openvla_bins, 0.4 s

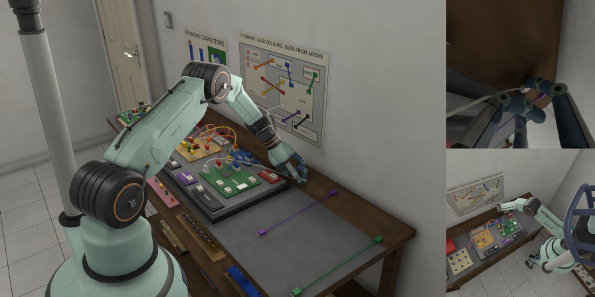R 265 107 1299, 59 79 15, 68 -39 -62, 28, tips 0 28 102, 16 10 147, -16 10 147. Base. Camera 758, -8 -87 -49

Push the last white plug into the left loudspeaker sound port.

128 128 128 128 128 128 11 128 128 128 117 121 124 138 123 124 128 128 128
